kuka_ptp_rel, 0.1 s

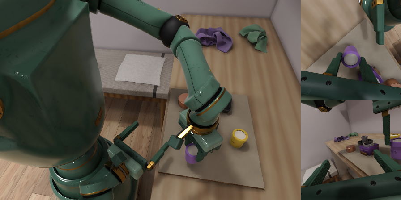R joints 28 47 -90 117 -94 -36 -42, 304 -15 75, 53 85 0, 85 -53 0, 110. L joints 73 2 -81 85 103 -116 152, 435 -55 89, 0 -1 -100, -56 83 0, 44. Torso joints 312. Base. Camera 369 -338 601, -11 66 -74, 99 13 -4

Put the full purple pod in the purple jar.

L: PTP_REL {A1 0.92, A2 1.28, A3 0.11, A4 1.53, A5 1.44, A6 -0.55, A7 0.59}
L: GRIP(33.7)
